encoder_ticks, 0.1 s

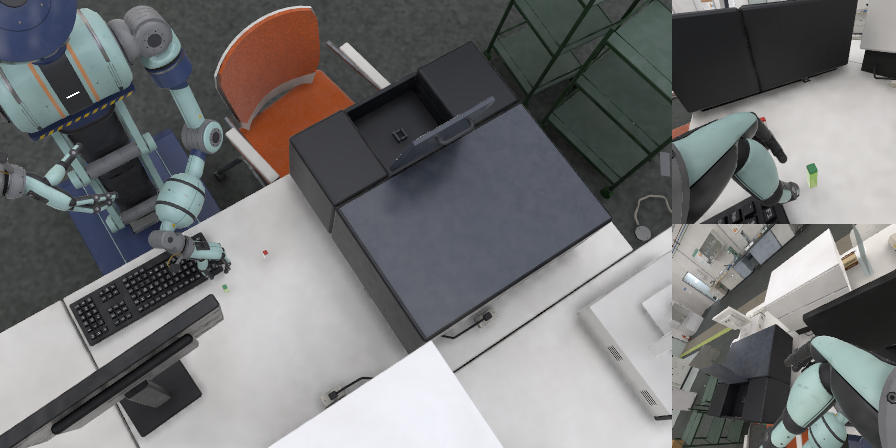R joints 81 34 -27 120 94 -89 117, 408 -38 709, -24 91 -35, 91 7 -42, 96, tips 15 -12 123, 21 106 124, 4 106 125, -13 107 122. L joints 26 7 -55 81 -19 -99 137, 539 98 71, 42 -6 -91, -16 -99 0, 17, tips 15 -24 125, 15 -70 125, 6 -43 74, -10 -40 66. Torso joints 480. Camera 1085 21 1969, -25 23 -94, 54 84 6
2974,2432,1746,3419,3115,1032,3383,96,15,-12,123,21,106,124,4,106,125,-13,107,122,2346,2131,1422,2969,1837,918,3606,17,15,-24,125,15,-70,125,6,-43,74,-10,-40,66,480

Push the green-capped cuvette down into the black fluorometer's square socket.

2974,2433,1747,3419,3115,1032,3383,96,15,-12,123,21,106,124,4,106,125,-13,107,122,2362,2114,1428,2903,1839,963,3611,18,15,-24,125,14,-70,125,6,-43,74,-10,-40,66,480
